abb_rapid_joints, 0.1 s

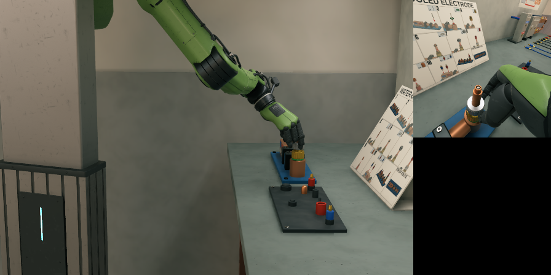R joints -12 42 91 -91 144, 322 -554 110, 32 -27 -91, -65 -76 0, 9, tips 6 30 122, 15 65 124, 7 44 63, -11 43 56. Torso joints 914. Base. Camera -1620 -941 560, 92 32 -22, 32 -95 1
MoveAbsJ [-12.1,42.4,91.4,-90.6,144.0], vmax, fine, tool0;
g_MoveTo 9.4;
Set_thumb [6.3,30.4,121.9];
Set_index [15.4,65.0,124.5];
Set_middle [6.8,44.5,63.1];
Set_ring [-10.6,42.6,56.1];
Set_torso [914.3];
Set_base [0.0,0.0,0.0];

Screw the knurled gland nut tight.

MoveAbsJ [-5.8,40.3,85.9,-95.9,146.1], vmax, fine, tool0;
g_MoveTo 7.8;
Set_thumb [9.8,28.8,122.3];
Set_index [15.4,63.9,123.9];
Set_middle [6.8,44.5,63.0];
Set_ring [-9.5,42.6,56.1];
Set_base [0.1,0.0,0.0];
